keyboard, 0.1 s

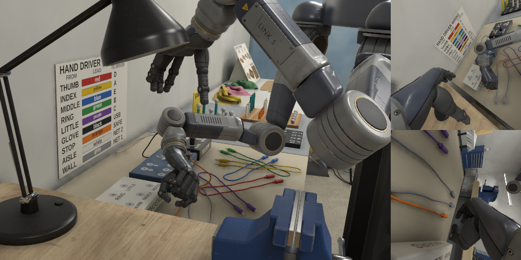R -31 455 906, -41 69 -60, 83 0 -56, 6, tips 18 32 107, 18 62 108, 7 43 74, -10 40 66, -21 39 59. L -14 162 817, -5 100 -2, 69 2 -72, 96, tips 15 12 123, 21 -106 124, 4 -106 125, -13 -107 122, -28 -104 102. Base. Camera 500, 2 28 96, 100 -6 0

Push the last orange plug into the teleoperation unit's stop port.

R> d2 i1 q6 x1
